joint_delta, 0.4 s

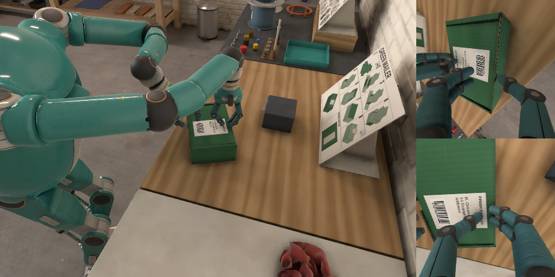R joints 106 27 -72 55 88 -90 51, 604 -22 95, 0 0 -100, 100 -2 0, 10, tips 0 -14 145, 12 14 148, -12 14 148. L joints 93 33 -65 116 50 -102 93, 476 -12 112, 52 -2 -86, -86 3 -52, 41, tips 0 30 145, 12 -28 147, -12 -28 146. Torso joints 432. Base. Camera 423 -755 742, 12 71 -70, 99 -15 1

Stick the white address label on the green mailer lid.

R497561485662493520604499t500500500i500499499m500500499 L491645561589628523429501t500500500i500499500m500499500 B500500500
